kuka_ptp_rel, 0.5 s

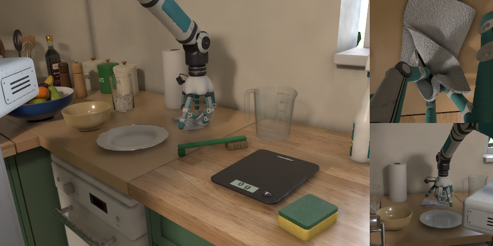R joints 40 70 59 0 51 66, 583 -444 29, 0 0 -100, -28 -96 0, 25, tips 0 -18 145, 105 -34 136, 11 16 145, -16 20 144, -104 -34 137. Torso joints 863. Camera -507 -408 390, 95 1 -32, -1 -100 -5

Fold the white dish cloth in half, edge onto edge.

PTP_REL {A1 0.71, A2 -0.72, A3 -0.51, A4 0.01, A5 1.22, A6 -0.72}
GRIP(51.8)
SET_thumb({thumb_x 0.0, thumb_y 2.9, thumb_z -2.6})
SET_index({index_x -0.9, index_y 0.1, index_z 0.6})
SET_middle({middle_x -1.7, middle_y -2.5, middle_z -1.5})
SET_ring({ring_x 2.5, ring_y -3.8, ring_z -1.9})
SET_little({little_x -0.3, little_y -0.5, little_z -1.2})
